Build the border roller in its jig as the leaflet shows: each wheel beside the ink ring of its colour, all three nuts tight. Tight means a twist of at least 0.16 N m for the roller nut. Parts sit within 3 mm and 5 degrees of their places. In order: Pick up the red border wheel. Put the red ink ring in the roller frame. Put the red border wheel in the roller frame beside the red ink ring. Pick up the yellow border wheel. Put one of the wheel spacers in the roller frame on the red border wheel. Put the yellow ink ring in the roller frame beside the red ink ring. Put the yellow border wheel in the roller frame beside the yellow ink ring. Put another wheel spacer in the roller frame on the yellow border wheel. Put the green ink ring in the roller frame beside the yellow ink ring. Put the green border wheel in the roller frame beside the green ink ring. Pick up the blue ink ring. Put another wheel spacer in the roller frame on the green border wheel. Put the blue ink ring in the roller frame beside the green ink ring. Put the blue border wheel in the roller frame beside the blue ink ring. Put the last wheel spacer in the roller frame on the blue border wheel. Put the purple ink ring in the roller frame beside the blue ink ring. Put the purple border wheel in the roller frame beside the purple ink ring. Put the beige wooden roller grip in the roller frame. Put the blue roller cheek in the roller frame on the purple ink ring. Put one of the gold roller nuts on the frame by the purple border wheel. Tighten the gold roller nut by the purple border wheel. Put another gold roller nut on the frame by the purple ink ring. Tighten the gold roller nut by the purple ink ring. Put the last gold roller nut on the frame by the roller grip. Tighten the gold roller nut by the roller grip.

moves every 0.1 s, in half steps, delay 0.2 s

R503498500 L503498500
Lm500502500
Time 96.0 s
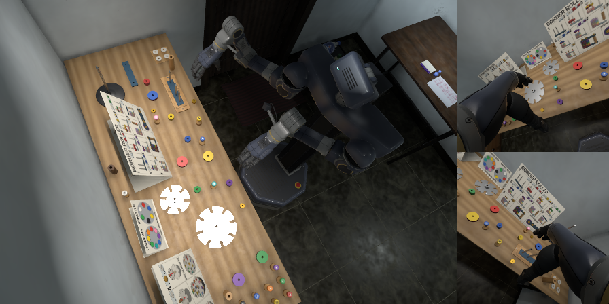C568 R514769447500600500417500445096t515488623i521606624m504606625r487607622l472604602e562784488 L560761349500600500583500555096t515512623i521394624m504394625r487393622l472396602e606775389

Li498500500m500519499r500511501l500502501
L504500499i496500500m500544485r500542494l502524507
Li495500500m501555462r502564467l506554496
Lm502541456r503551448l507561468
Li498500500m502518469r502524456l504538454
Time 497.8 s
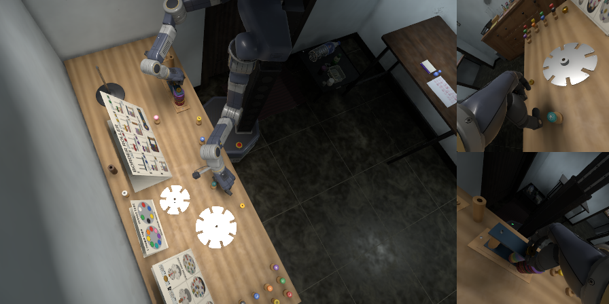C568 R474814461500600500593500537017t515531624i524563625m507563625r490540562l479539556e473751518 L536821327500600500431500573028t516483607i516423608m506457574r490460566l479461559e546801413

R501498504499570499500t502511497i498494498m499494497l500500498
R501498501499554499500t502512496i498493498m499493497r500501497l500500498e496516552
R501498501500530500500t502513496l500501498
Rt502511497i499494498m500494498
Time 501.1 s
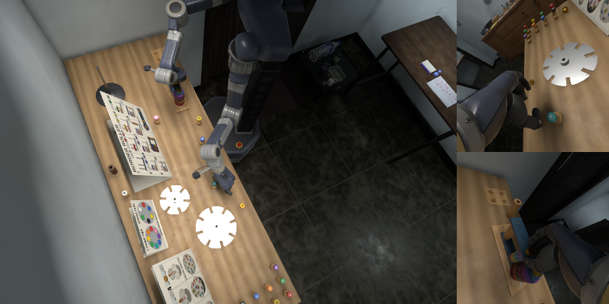C568 R474814461500600500538500593023t515528625i524566626m507566626r490541566l479539560e477746506 L536821327500600500431500573028t516483607i516423608m506457574r490460566l479461559e546801413

R501500501500508500500t500505498i500497498m499496498l500500499
R501500501500520500500t501511496i499494497m499494497r500500497l500500498e500498503
R500498503500538500500t502514495i499492497m499492497l501500497
R500498503499560499500m500494498r500500497
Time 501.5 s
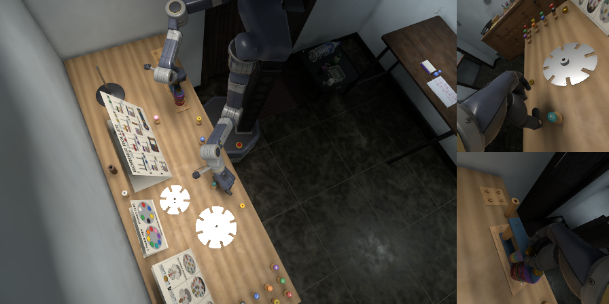C568 R474814461500600500545500590019t515530624i524564626m506564625r490540566l479539559e477746507 L536821327500600500431500573028t516483607i516423608m506457574r490460566l479461559e546801413

R503498503499576499500r500500497l501501497
R501498504500582500500i498492498r500500497e483514546
R501498504500584500500r500500497l500500498
R501498504500584500500r500500497l500500498
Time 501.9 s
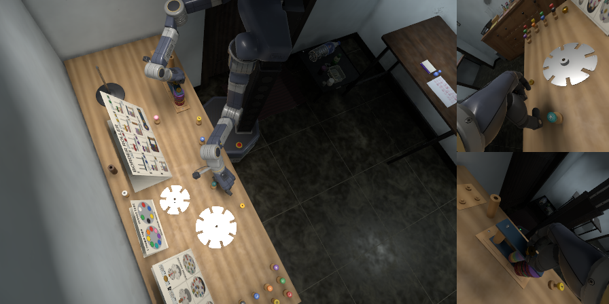C568 R474814461500600500582500558017t514531624i524563625m506563625r490540562l479539556e474750515 L536821327500600500431500573028t516483607i516423608m506457574r490460566l479461559e546801413

R503498503499580501500e487524574
R503498503499570501500r500501497l500501498
R503498503499554499500
R503496503499530499500
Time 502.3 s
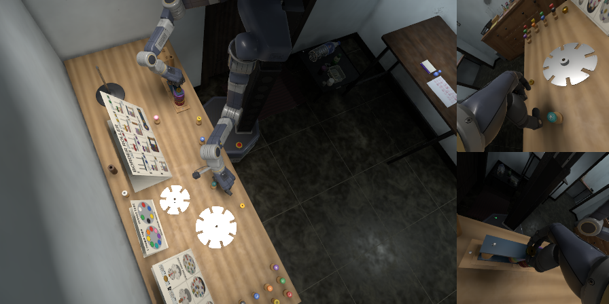C568 R474814461500600500600500506017t514531624i524563625m506563625r491540559l479540554e471754527 L536821327500600500431500573028t516483607i516423608m506457574r490460566l479461559e546801413

Rr499501499l500501499
hold
hold
R503498503500496500500t502510497i499494498m500496498r500501499
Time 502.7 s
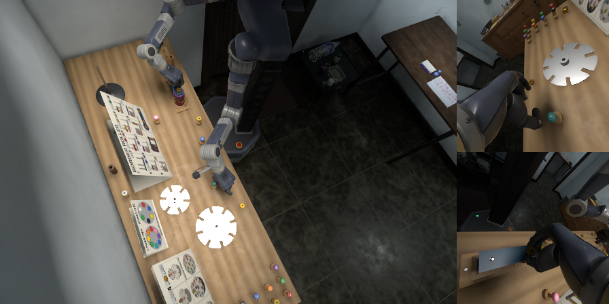C568 R474814461500600500598500480017t514531624i524563625m506562625r490542557l479541552e471757535 L536821327500600500431500573028t516483607i516423608m506457574r490460566l479461559e546801413

R503496503500492500500t501503499i500498499m500499499r501500500
R503490503500478500500t500499500i500501500m500501500
R503484503499462501500t500498500i500502500m500502500r500499500e495474459
R501486501500440503500t500497500i500503500m500503500e501468439
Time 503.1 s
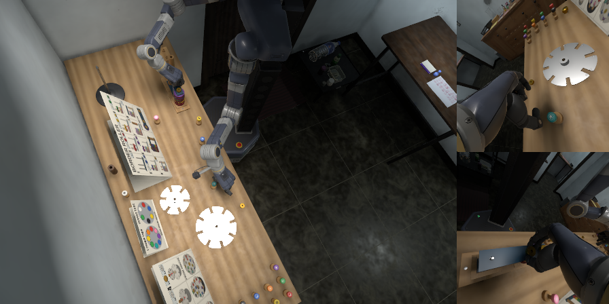C568 R474814462501600500599499485018t514530624i524563625m506563625r490542556l478541551e471756532 L536821327500600500431500573028t516483607i516423608m506457574r490460566l479461559e546801413

R501490501501422501500t500496500i500504500m500504500e510470420
R503494500500414500500i500505500m500506500r500499502l500499504e516472420
R503500503500414500500t501497500m500504500r500499506l500499503
R503502503501414501500r500499505l501497504
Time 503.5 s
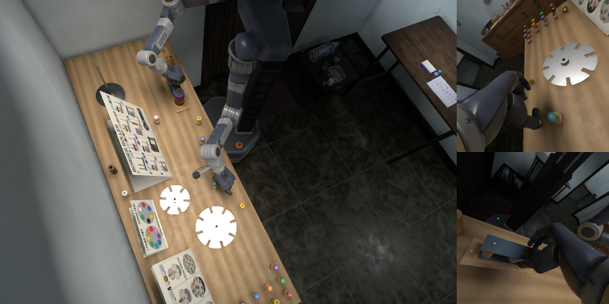C568 R474812462500600500596500527025t514527624i524566625m506566625r490541556l478541551e472751522 L536821327500600500431500573028t516483607i516423608m506457574r490460566l479461559e546801413

R503504503501416501500l501498503e518480451
R501508501500428500500r500500502l501499503
R501514501500446500500r500500502l500500502
R503510500500470500500r500500502
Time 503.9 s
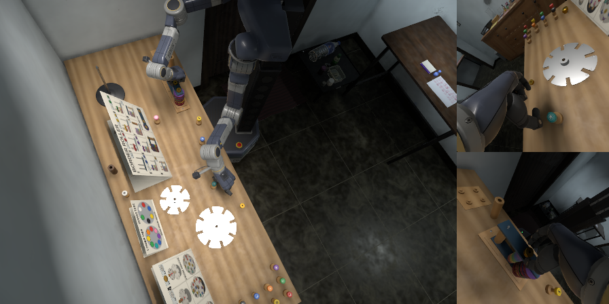C568 R474812462500600500554500584031t515524624i524570625m506570625r490540562l479538556e476746508 L536821327500600500431500573028t516483607i516423608m507457574r490460566l479461559e546801413

Rr500500502l500500502
R503500503r500500502
R503500503499500501500
hold
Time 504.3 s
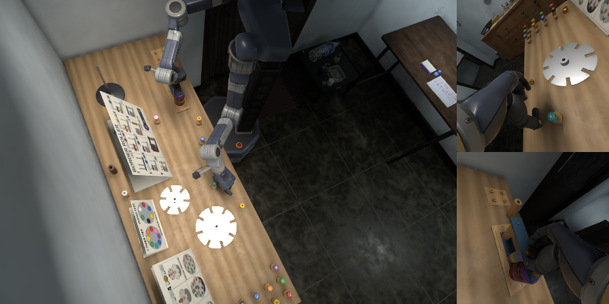C568 R474814461500600500537500593031t515524624i524570625m506570625r490540564l479538559e477746507 L536821327500600500431500573028t516483607i516423608m506457574r490460566l479461559e546801413

hold
R500498503500502500500t500503501i500496500m500497501
R500498503500506500500i500495500m500496501
R503498503500506500500t500504500i500495500m500495500
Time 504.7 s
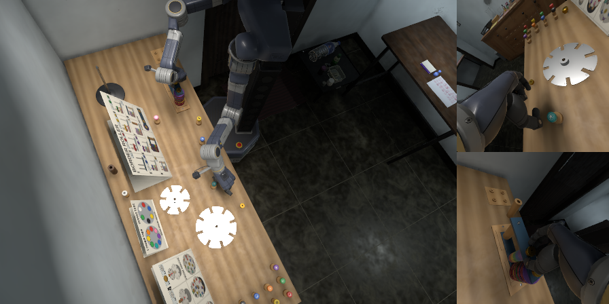C568 R474814461500600500536500593031t515524624i524570625m506570625r490540565l479538559e477746507 L536821327500600500431500573028t516483607i516423608m506457574r490460566l479461559e546801413

R503500503500504500500t500505500i500495500m500494500
R503500503500506500500t500505500i500495500m500494500
R501498501500508500500t500504500i500495500m500497500
R501498501500520500500t500501500i500499500m500498499
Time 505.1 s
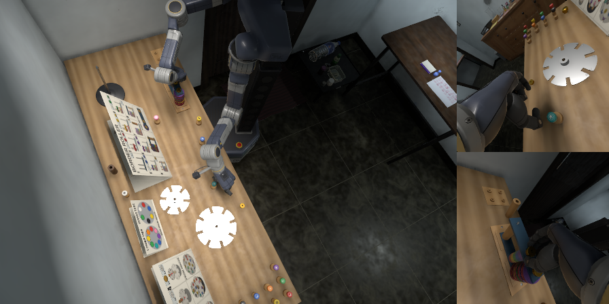C568 R474814461500600500540500592022t515528624i524564625m506565626r490540565l479539559e477746507 L536821327500600500431500573028t516483607i516423608m506457574r490460566l479461559e546801413

R501498501500538500500t501507498i499497499m500495498l500501499
R501500501499560501500t501512496i499495498m500492497r500500497l500500498e492508518
R501500501499576501500t501514495i499493497m500491496l501500497
R501498504499582499500t501513496l501501497
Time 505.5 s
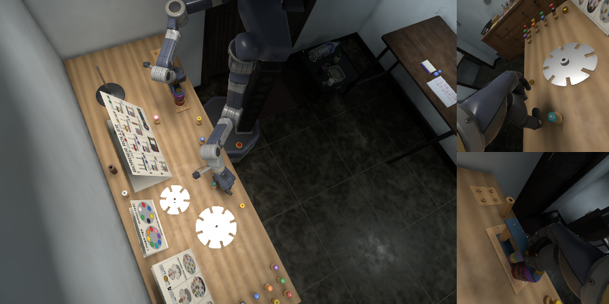C568 R474814462500600500555500584019t515530625i524562626m506564626r490540565l479539559e477747508 L536821327500600500431500573028t516483607i516423608m506457574r490460566l479461559e546801413

R501498504499584499500r500500497l501501497e481520559
R503498503500584500500
R503498503500582500500r500500497l500500498
R503496503500570500500e492520568
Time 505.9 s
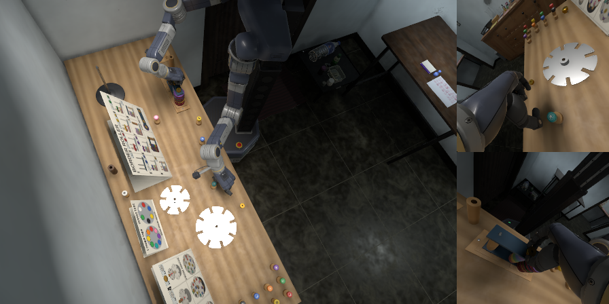C568 R474814462500600500593500536017t515531624i524561625m507564626r491540562l479540556e473751519 L536821327500600500431500573028t516483607i516423608m506457574r490460566l479461559e546801413

R503498503500552500500r499500497l500500498
R501498501499528501500
R501498501497510500500
Rt502513496i498495499r500501499l500501499
